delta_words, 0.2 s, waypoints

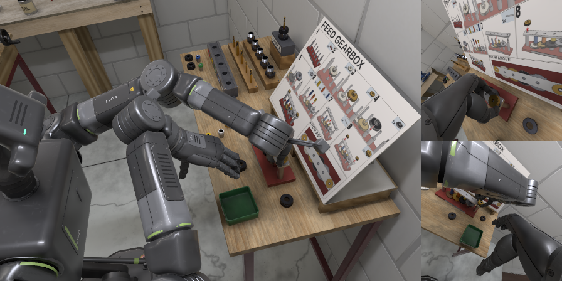R -64 571 422, 0 100 0, 99 0 14, 96, tips 15 -12 123, 21 106 124, 4 106 125, -13 107 122, -28 104 102. L 123 673 525, 0 100 0, -34 0 -94, 13, tips 14 -27 124, 16 -66 125, 7 -45 65, -10 -42 57, -22 -41 52. Base. Camera 782, -8 74 66, 99 10 0

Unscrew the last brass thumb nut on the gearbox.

R right 0 L near 1 tipaway 0 close 13t503493499i500506499m500500499r500499499l500500499 B500500500
